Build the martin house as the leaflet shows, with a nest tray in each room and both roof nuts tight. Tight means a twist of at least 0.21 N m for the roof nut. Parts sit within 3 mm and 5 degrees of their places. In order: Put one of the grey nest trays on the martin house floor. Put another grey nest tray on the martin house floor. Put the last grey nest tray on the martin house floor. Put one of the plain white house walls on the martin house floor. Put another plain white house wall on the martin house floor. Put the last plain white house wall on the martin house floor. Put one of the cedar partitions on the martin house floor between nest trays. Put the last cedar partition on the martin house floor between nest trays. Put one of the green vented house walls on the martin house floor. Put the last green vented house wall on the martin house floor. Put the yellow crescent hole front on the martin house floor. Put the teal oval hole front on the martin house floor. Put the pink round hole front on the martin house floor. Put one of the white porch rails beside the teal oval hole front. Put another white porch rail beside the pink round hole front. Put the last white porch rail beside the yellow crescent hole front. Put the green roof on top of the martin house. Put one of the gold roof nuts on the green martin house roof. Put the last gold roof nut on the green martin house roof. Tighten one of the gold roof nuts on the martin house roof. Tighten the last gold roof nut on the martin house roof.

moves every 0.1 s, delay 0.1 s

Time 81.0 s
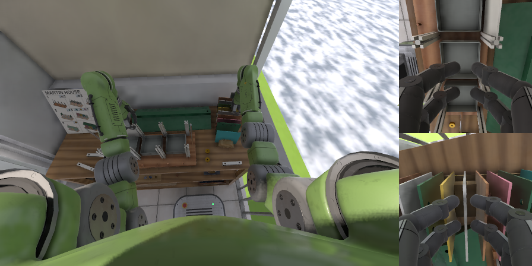C560 R558662385500600501492501400013t518485646i518514647m482514647r482486647e553606308 L414643346501600500493500600013t519514647i518486647m482485647r482515646e439603276

R500511500
R500509500
R500505500
hold
Rr500497501
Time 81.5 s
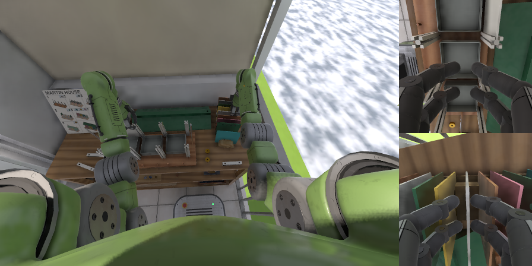C560 R557667386500600502492502400013t518485646i518514647m482514647r482488646e553607309 L414643346501600500493500600013t519514647i518486647m482485647r482515646e439603276

Rt500503500i500497500m500497500r500501501
Rt500505500i500495500m500495500r500504501
Ri500495500m500495500
Rt500505500i500494500m500494500r500505500
Rt500505500i500494500m500494500r500505500
